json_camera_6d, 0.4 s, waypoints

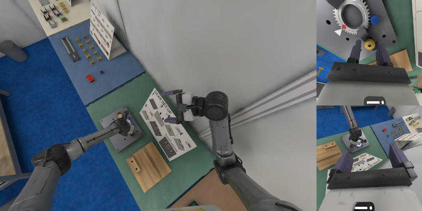R 35 5 507, -87 2 50, -13 -98 -18, 94. L -204 170 902, 0 32 95, 98 18 -7, 40. Base. Camera 989, 0 -36 -93
{"right": {"position": [0.035, 0.005, 0.507], "rotation": [-0.481, 0.217, -0.850, -0.129, -0.976, -0.176], "gripper": 0.094}, "left": {"position": [-0.204, 0.170, 0.902], "rotation": [0.197, -0.928, 0.315, 0.980, 0.185, -0.068], "gripper": 0.040}, "base": [0.000, 0.000, 0.000]}

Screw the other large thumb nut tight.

{"right": {"position": [0.035, 0.005, 0.507], "rotation": [-0.481, 0.217, -0.849, -0.129, -0.976, -0.176], "gripper": 0.094}, "left": {"position": [-0.214, 0.148, 0.869], "rotation": [0.098, -0.991, 0.091, 0.995, 0.095, -0.036], "gripper": 0.040}, "base": [0.000, 0.000, 0.000]}
